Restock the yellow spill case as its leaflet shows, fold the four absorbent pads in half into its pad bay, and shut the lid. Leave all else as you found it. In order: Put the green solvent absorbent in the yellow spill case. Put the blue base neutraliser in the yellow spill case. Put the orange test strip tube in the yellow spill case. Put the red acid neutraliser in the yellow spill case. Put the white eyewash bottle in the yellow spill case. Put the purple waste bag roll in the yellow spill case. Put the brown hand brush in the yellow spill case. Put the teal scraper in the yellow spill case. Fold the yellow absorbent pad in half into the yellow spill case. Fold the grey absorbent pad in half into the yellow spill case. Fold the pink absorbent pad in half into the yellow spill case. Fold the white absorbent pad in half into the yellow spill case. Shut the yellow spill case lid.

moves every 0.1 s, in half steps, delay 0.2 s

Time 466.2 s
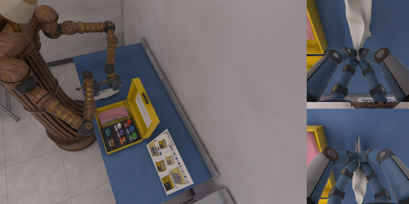C560 R411862466500600502537498593013t500488676i511501676m501520675r489500676e421800363 L458861488513599507408509538002t500513680i513497681m499491680r486498680e436773585

R515514461 L513514459502500500500
R515514461 L513516459
R517514461502500500500 L515514459502500498500
R517516459504500500500 L515514461502500498500
R515514459504500500500 L515512461504500498500
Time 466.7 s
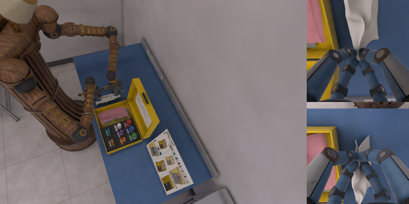C560 R416867456499600503537498593013t500488676i511501676m501520675r489500676e415798351 L463865477513599509408508537002t500513680i513497681m499491680r486498680e442776573

R515512461504500500500e473484456 L515512461e517502447
R515510461504500498500 L515512461502500500500
R515510461504502498500 L516512463504500500500
R515512459504502498500 L515510461
R517512459504500500500 L515510461502500500500
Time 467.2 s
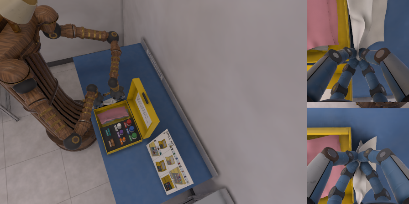C560 R420870445499600507537494593013t500488676i511501676m501520675r489500676e407795339 L467869466512598513408507537002t500513680i513497681m499491680r486498680e447778559

R517512461 L514512463502500500500
R515514461502500502500 L516514463502502500500
R514516463502500504500 L518516463502502500500e507502448
R516516463502500504500 L518516465502500502500
R516514463502500502500 L518514465
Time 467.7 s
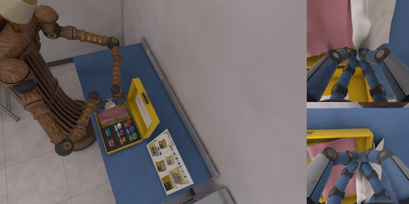C560 R425875433498599510537491592013t500488676i511501676m501520675r489500676e397792328 L472873455511598516408505538002t500513680i513497681m499491680r486498680e449780546

R514512463502500502500 L516510465500500500500
R514508463500500502500 L516506465500500500500
R517504461 L516504463
R518502463498500500500 L516504463e501496456
R516500463 L514502463498500498500
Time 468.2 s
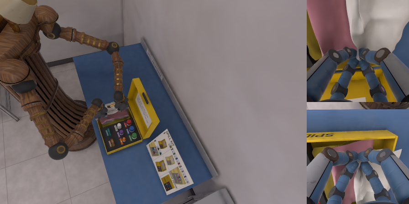C560 R429878423495599511537491592013t500488676i511501676m501520675r489500676e391789322 L478877445509598518407502538002t500513680i513497681m499491680r486498680e450781533

R514500467 L514500467
R510498473498500498500 L510500471
R507498478 L508498476498500498500
R505498484 L505498482
R503500492 L503498492
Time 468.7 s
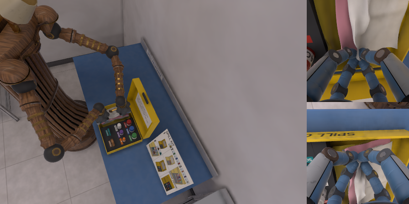C560 R434879413496599510537492592013t500488676i511501676m501520675r489500676e387786318 L482877435510598517407503538002t500513680i513497681m499491680r486498680e450781522

hold
R500498502
hold
R498498502 L498498502498500500500
hold
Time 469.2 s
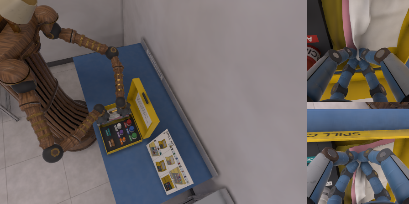C560 R435879411496599510537492593013t500488676i511501676m501520675r489500676e386785317 L483877433510598517407504538002t500513680i513497681m499491680r486498680e449781519

R498498504
R498498506
hold
hold
hold
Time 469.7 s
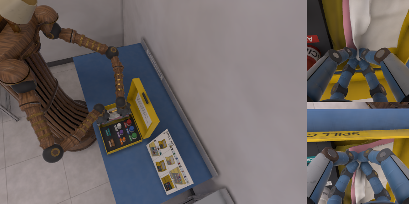C560 R435879412496599510537492592013t500488676i511501676m501520675r489500676e386785317 L483877433510598516407504538002t500513680i513497681m499491680r486498680e449781520

R498500502508500505500t500507496i490499494m499491496r510500494e494496496 L500498500508500503500t500485491i479503487m501520487r521502488
R498500500516500507500t500513492i481499487m499483490r519500487 L500498500516500507500t500478487i470503480m501529480r530502481
R498502496521500509500t500515491i478499485m499480488r521500485 L498500498521502509500t500476485i466503477m501532477r533502478
R496502498523500510500 L500500498523500510500t500476485i466503477
R498500500521500509500 L500500498522500507500r532501478
R498498502516500507500t500512492i479498486 L498498500518500507500i467503477
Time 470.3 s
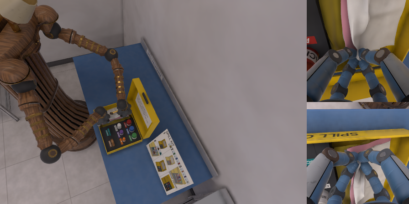C560 R434879412491598520538485591009t500490675i511502675m501518675r490501675e382785315 L483878433506597525408496538001t500512680i512497681m499492680r487499680e449780511

R500498500510500503500t500505496i488498492m499489494r512499492 L498496500t500486490i478503484m501520485r521501485
R500496498t500491501i505498500m499502501r494499500 L498494498t500504496i500503494m501496495r500501494
R500494498t500481503i518498503m499511504r482499503 L496494496t500517499i517503499m501480499r485501498
R502492498t500480504i520499504m498514505r479500504 L494492494t500518500i519503499m501477500r482501500
R502494496t500487503m499512504 L496492494i517501502r483501503
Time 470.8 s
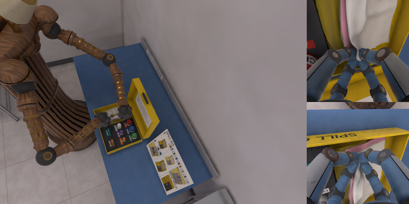C560 R434879411486594532539475589009t500489675i511501675m501517674r489500675e376788314 L483877432501593537408486537002t500513679i513497679m499491678r487499679e446780500

R502494496t500496501i507500502m500505502r493500502 L496492494t500504501i507500501m500491502r492501502
R500488496m500501500 L496488496m500498501r498500501
R500478498 L498478500t500499500
R498470500498500500500 L500468502r501500500e506480498
R496466504494500500500 L500464504496500498500
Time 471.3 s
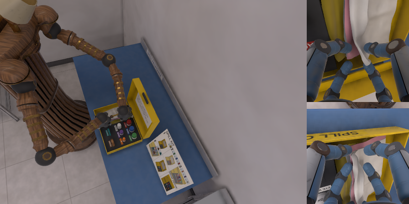C560 R435877410487594532539475589041t500470679i530500679m500530679r470500679e376787313 L482875430501593537408486537042t500530679i530500679m500469679r469500679e446779498

R493466514486500495500 L497464516486500495500
R488468525481500491500 L492468530478500495500
R486474533479500491500 L492474536478500495500
R486480531480500493500 L492480532480498495500
R486486523482500493500e547482519 L492484526482498495500
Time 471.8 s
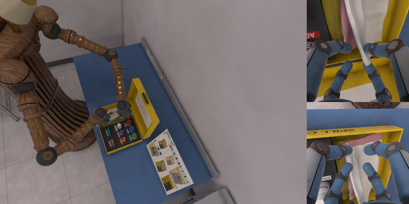C560 R434869412490597524538482591040t500470679i530500679m500530679r470500679e381781313 L482867433504596529408493538040t500530679i530500679m500470679r470500679e450775511

R489488517486500495500 L493488518486500497500
L493494510492500499500
hold
hold
hold
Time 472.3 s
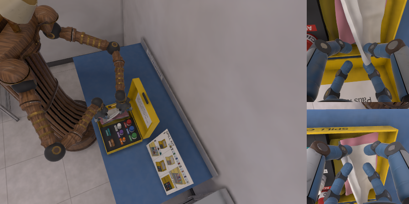C560 R432865417495599510537492592040t500470679i530500679m500530679r470500679e391777317 L481864438508599515407502538040t500530679i530500679m500470679r470500679e452776527

R498498504
hold
R498498504 L500498506
R498498504 L499498508
hold
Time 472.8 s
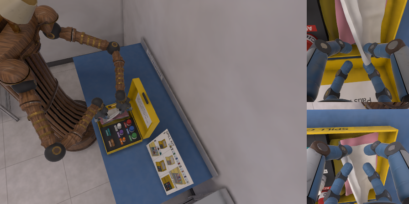C560 R432865417495599510537492592040t500470679i530500679m500530679r470500679e391777317 L481864438508599515407502538040t500530679i530500679m500470679r470500679e452776528

hold
hold
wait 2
R498506504498500496500 L498506500e501498492
R500512506496500494500 L500514498
R502520506494500494500 L500518496
